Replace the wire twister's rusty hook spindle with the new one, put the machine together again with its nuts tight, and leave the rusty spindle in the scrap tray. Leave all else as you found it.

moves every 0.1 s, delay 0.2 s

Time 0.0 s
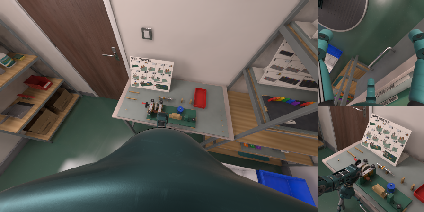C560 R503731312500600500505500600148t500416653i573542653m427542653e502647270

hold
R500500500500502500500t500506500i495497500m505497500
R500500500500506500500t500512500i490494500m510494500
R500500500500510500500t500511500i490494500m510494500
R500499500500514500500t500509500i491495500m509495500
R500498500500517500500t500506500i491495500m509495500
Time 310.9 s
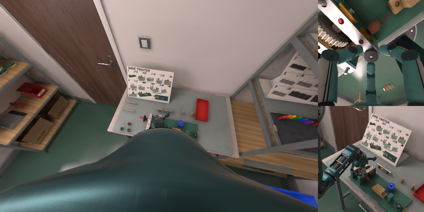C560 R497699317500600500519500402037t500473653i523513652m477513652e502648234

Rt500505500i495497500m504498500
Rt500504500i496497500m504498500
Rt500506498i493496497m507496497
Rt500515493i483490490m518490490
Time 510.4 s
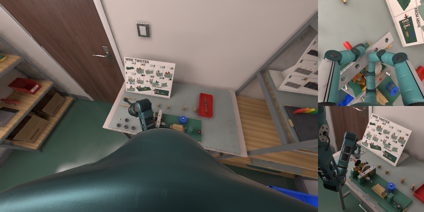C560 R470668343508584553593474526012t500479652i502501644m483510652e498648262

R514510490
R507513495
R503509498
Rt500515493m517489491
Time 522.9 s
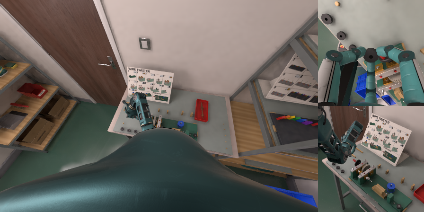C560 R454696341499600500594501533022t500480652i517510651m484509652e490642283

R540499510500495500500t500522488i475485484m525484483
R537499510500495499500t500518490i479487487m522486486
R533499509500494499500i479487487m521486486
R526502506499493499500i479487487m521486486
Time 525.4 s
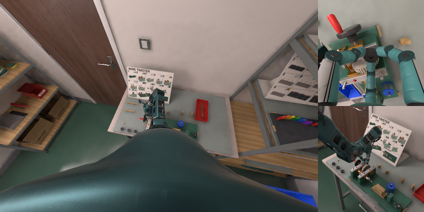C560 R482701348500600500587500549022t500481651i517510651m484509651e500639291

R500501500500528500500t500528483i468480475m533479474
R500500501500538500500i467480474m533479473
R500499501501542500500t500526485i470481478m530481477
R500499501501542500500t500521489i476484484m525484483
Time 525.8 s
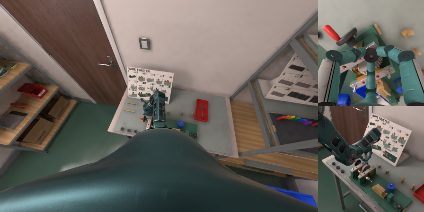C560 R482702348501600499598500520021t500481651i517510651m484509651e500641287

R500499501501542500500t500523487i473483481m527482480
R500499501501542500500t500526485i470481478m531481477
R500499501501542500500t500529483i467480474m534479473
R501499501501542500500i467480474m534479473
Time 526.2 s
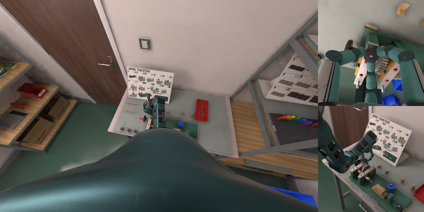C560 R482702348500600500591499458022t500481651i517510651m484509652e501645277

R501499501501542500500i467480474m533479473
R501499501501540500500t500528483i467480474m533479473
R501499501501525500500i468480474m533479473
R501499501500509500500i468480475m533479474
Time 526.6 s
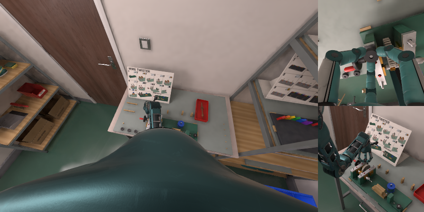C560 R482702349500600500548500413021t500481651i517510651m484509651e500647268

Ri468480475m533479474
Rt500527484i468480475m533480474
Rt500521488i474484482m526484482
Rt500507497i490494496m510494496
Rt500499500i500500501m500500501
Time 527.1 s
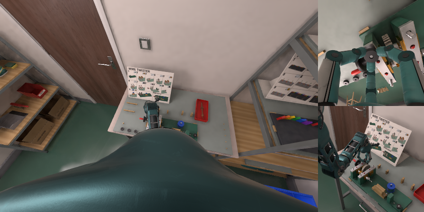C560 R482702349500600500534500406021t500481651i517510651m484509652e499648267

Rt500499500i501500500m499500500
Rt500499499i501501499m499500499
Rt500498500i501501499m499500499
Rt500497500i503502500m499501499
Ri502501500
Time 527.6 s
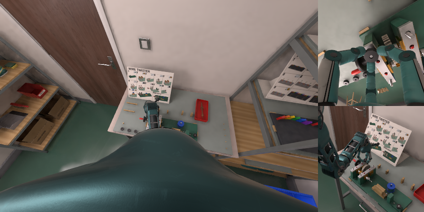C560 R482701349500600500534501406027t500479651i519511652m481511653e499648267

Rt500499500m500500499
Rm500500499
R500500500500497500500
R500500499500480500500
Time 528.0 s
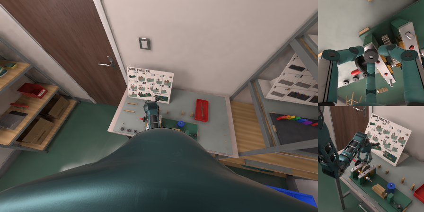C560 R482701349500600500535500406031t500476651i521512652m480512652e499648267

R500500499499462500500
R501500500500454500500t500499500m498501500
R501500501500453500500t500498501i501501501m497501501
R500501501500453500500
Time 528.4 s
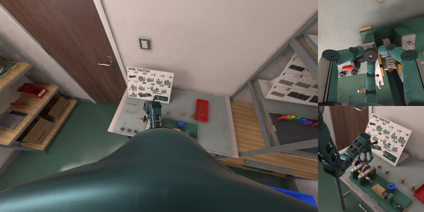C560 R482701349500600500567500426031t500476651i521512652m480512651e499647269

R500500501500452500500t500498501
R500500501500452500500i501501500
R500500501499453500500
R500500501499453500500t500499500
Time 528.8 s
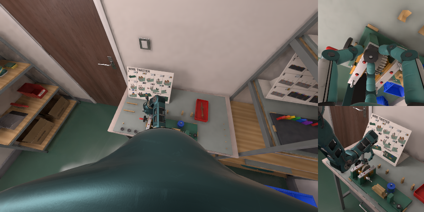C560 R482701349501600501599500488035t500474652i522513652m477513652e501645278

R500499501499455500500
R500499500499468501500
R499498500500482501500
R500499499500492500500
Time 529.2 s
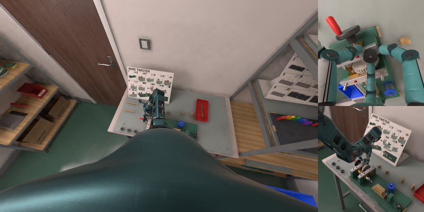C560 R482701349500600500585500552037t500473652i523513652m477513652e500639291

hold
hold
Rt500503500i498499500m502499500
Rt500505500i496498500m504498500
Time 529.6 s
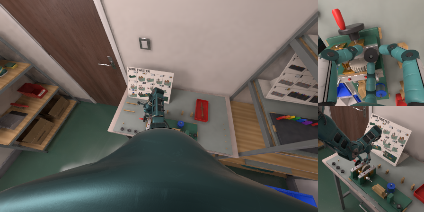C560 R482701349500600500579500561037t500473652i523513652m477513652e499637294

hold
Rt500505500i496498500m504498500
Rt500504500i496498500m504498500
Rt500510496i488493494m512493494
Rt500522488i472484482m527484482
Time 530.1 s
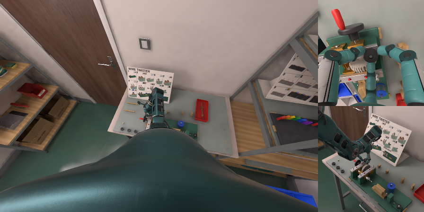C560 R482701348500600500579500561028t500478652i520511652m481511652e499637294

R500500500t500529481i464479471m535480471
R500499500500503500500t500526484i468482476m532482476
R500499500500517500500t500525486i470483478m531482477
R501499500500533500500t500524486i470483477m532481476
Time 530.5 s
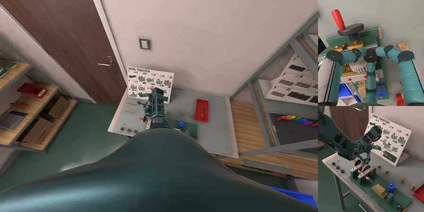C560 R482701348500600500580500560022t500481651i517510651m483510651e499637293

R501498500500540500500t500525485i469482476m533481475
R501499500500541500500
R501499499500542500500
R501499499501542500500
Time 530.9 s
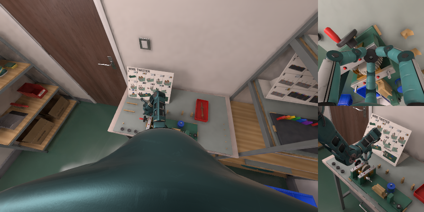C560 R482701349500600499598500517021t500482651i516510651m483510651e501641287

R501499499501541500500
R501498499501541500500
R501499499500542500500
R500499499500542499500
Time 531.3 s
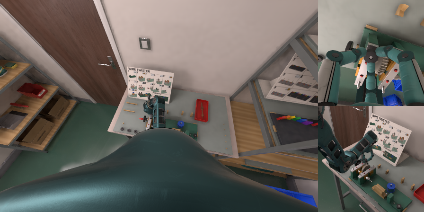C560 R482701349500600500590500456021t500482651i516509651m483510651e501645276

R500498498501542499500
R500498499501538500500t500519490i475486484m526485483
R500498499501524500500t500507497i491495496m510494496
Rt500499500i501500500m499500500
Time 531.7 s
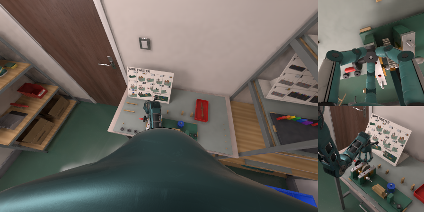C560 R482701348500600500548500412021t500482651i516509651m483510651e499647268

Rt500499500
Rt500499499i501500499m499501499
Rt500499499i501500499m499501499
Rt500497499i502501499m498501499
Rt500497500m498501500
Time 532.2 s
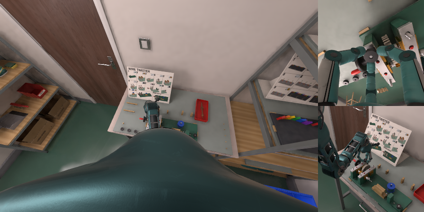C560 R482701349500600500535500406028t500479651i519511651m480511652e499648267

R500500500500497500500t500498500
R501501499499481500500t500498501i502501501m498501501
R501501499499463500500t500498501i502501501
R500500501500454500500t500498501i502501501m498501501
R500499501500452500500
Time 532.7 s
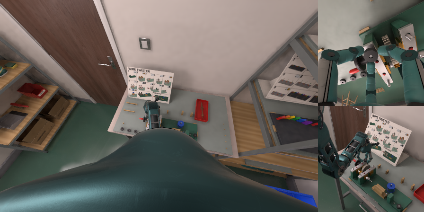C560 R482701349500600500546500411032t500476651i521512651m479512652e499648268

R500499501500452500500
R500500501500452500500t500499500
R500500501500453501500i501501501
R500500501500453501500
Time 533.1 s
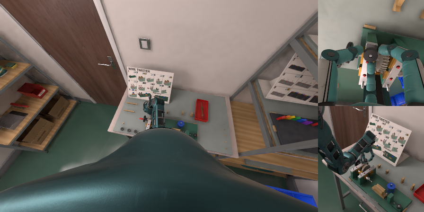C560 R482701348501600500592499462036t500474652i522513652m477513652e500645276

R500500501500453500500
R500500500499455499500
R499500500499467500500
R499500500499482500500
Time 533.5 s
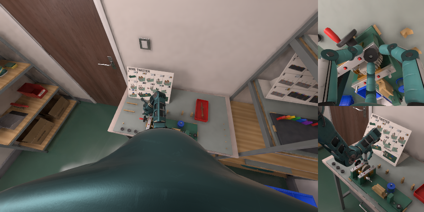C560 R482701348500600501595500531037t500473652i524514653m477513653e500641288

R500500500500493500500
R500499500500498500500
hold
Rt500502501i497498500m503499500
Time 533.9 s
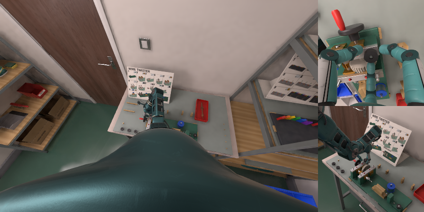C560 R482701348500600500580500561037t500473652i524514653m477513653e499637293

Rt500504501i495497500m504497500
Rt500504500i495497500
Rt500506500i495497500m505497500
Rt500505498i494496497m506497498
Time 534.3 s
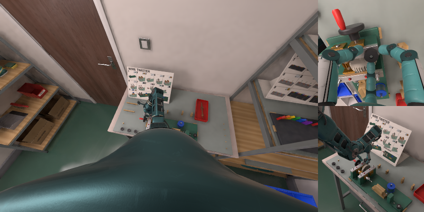C560 R482701348500600500579500561033t500475653i521512653m479512653e499637294

Rt500515493i481489489m519489489
R500500500500503500500t500519490i476486485m524486485
R500500500500517500500t500514493i481489489m519489489
R500499501500533500500t500516492i478487486m521488487
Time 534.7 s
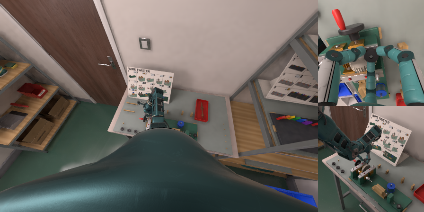C560 R482701348500600500579500561024t500480652i517510652m482510652e499637294

R501499500501540500500t500517491i477487485m522487486
R501499500501541500500t500518491m523487485
R501499500500542500500t500519490i475485483m525486484
R501499500500542500500t500522488i471483480m528484481
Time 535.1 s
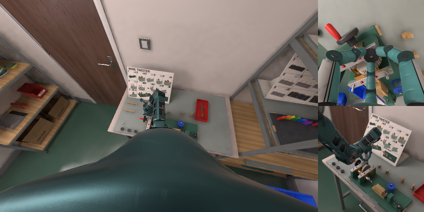C560 R482701348500600500597500525022t500480651i517510652m483510652e501641287

R501499500501541500500t500525486i468482476m531482477
R501499500501541500500t500526484i467481474m532482475
R501499500500541500500t500526485m532482476
R501499500500541500500t500525485i467481475
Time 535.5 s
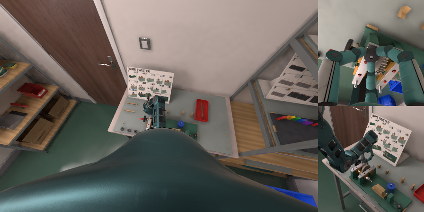C560 R482701348500600499593500463022t500481651i517510652m483510651e501645276

R501499500501542499500
R501499500501539499500
R501499500501524500500
Rt500525485i466481474m533482475
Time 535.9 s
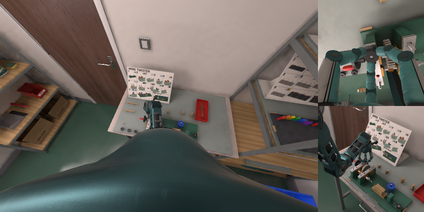C560 R482701349500600500554500416021t500481651i517510652m483510651e499647268

R501499500500501500500t500520489i472484480m527485482
Rm527485482
Rt500517491i477487485m523488486
Rt500506497i491495496m508495496
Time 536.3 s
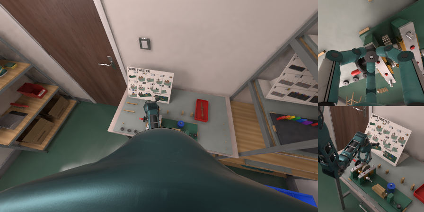C560 R482701349500600500535500406022t500481651i517510652m483510651e499648267

Rt500499500i500500501m499500500
Rt500499500i501500500
Rt500499500i501501500m499500500
Rt500499499i502501499m499500499
Rt500497499i503502499m498501499
R500500499
Rt500499500i501501500
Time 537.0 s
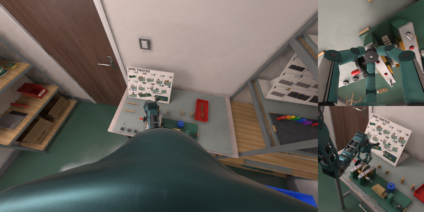C560 R482701349500600500535500406028t500478651i519511652m480511652e499648267

Rt500500501i501501501m499501501
R500500500500497500500t500498501i502501501m498501501
R500500499499480500500t500497501
R500500499499463500500
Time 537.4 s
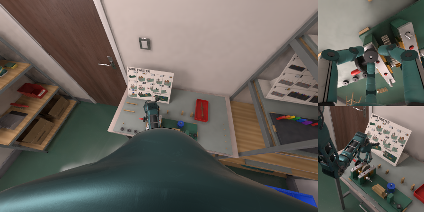C560 R482701349500600500535500406032t500476651i522512652m479512651e499648267

R500500501500454500500
R500500501500452500500t500499501
R501500501500452501500
R501500501500453501500
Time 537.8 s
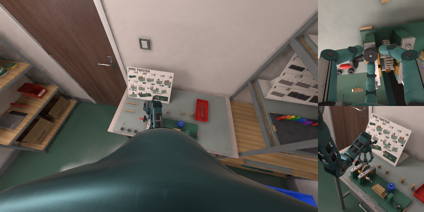C560 R482701348501600500573499432036t500474652i523513652m477513652e500647271

R500500500500453500500
R500500500500453500500
R500499501500453500500
R500499501499455500500
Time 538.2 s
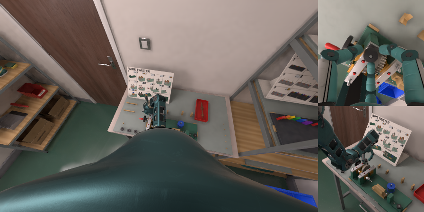C560 R482701348500600500600500496036t500473653i523513652m477513652e501643281

R499500501499467500500
R500500500499482500500
R500500499500492500500
hold
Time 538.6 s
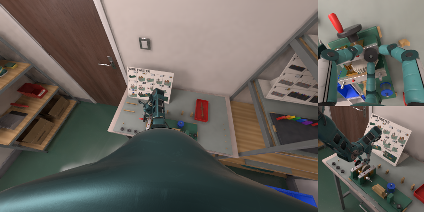C560 R482701348500600500583500555036t500473653i523513652m477513652e500638292

hold
Rt500503500i498499500m501499501
Rt500505500i496498500m503498501
Rt500505500m504498500
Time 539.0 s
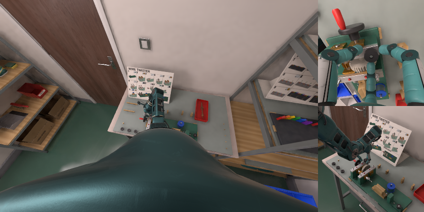C560 R482701348500600500579500561036t500473653i523513652m477513652e499638294

Rt500505500i496498500m505497500
Rt500501499i499499499m502499499
Rt500510495i487492493m514492493
Rt500521488i474485483m527485482
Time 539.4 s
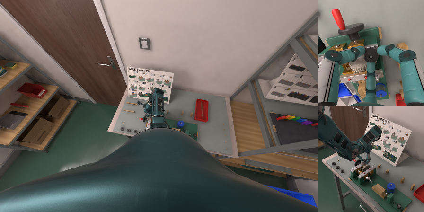C560 R482701348500600500579500561027t500479653i519511653m481511653e499638293

Rt500530482i464479472m536479471
R500499500500503500500t500532479i462478468m538478467
R500499500500517500500t500533479i462478468m538478467
R499499500500533500500
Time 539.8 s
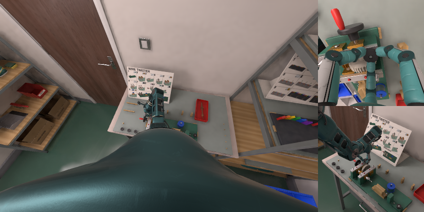C560 R482702348500600500580500561021t500481651i516510651m484509651e499638293

R500499500500540500500t500532479i464479469m537478468
R500499500500541500500
R499499500500542500500
R499499500501542500500t500532480i464479470m536479469
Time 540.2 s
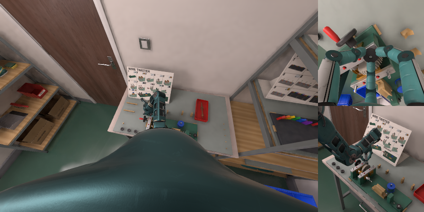C560 R482702349500600499598500517021t500481651i516509651m484509651e500641287

R499499500501541500500
R499499500501541500500
R499499500500541500500
R499498500500542500500
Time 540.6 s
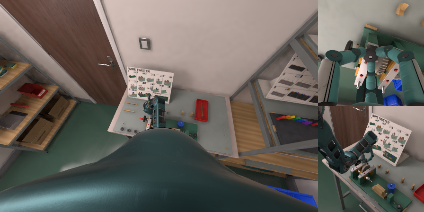C560 R482702349500600500590500456021t500481651i516509651m484509651e500645276

R500498500500542499500
R499498501501539499500t500525487i472483480m529482479
R499498501501524500500t500509497i489494495m511493495
Rt500499500i500500501m500500501
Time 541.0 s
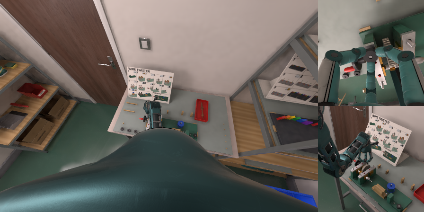C560 R482702348500600499548499412021t500481651i516509651m484509651e499647268

R500499501500501500500t500499500i501500500m499500500
Rt500498499i501500499m499501499
Ri501500499m499500499
Rt500497500i501501499m499501499
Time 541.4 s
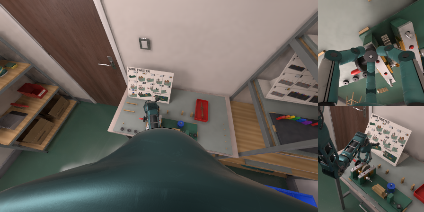C560 R482701349500600500535501406026t500479652i519511652m481511653e498648267

Rt500499500
Rm500500499
hold
R500500499500497500500
R500500499499480500500
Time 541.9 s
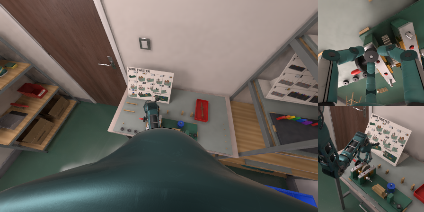C560 R482701349500600500535500406030t500477651i520512651m480512651e499648267

R500501499499463500500
R501500501500454500500
R501500501500452500500
R500500501500452500500
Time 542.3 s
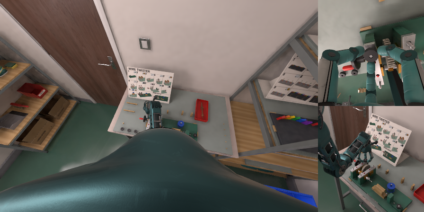C560 R482701349500600500567499425030t500477651i520512651m480512651e499647269

R500500500500453501500t500499500i501501500m498501500
R500500500500453501500t500498501i502501501m497501501
R500500500500452500500i502501501
R500500501500452500500t500498501i502501501
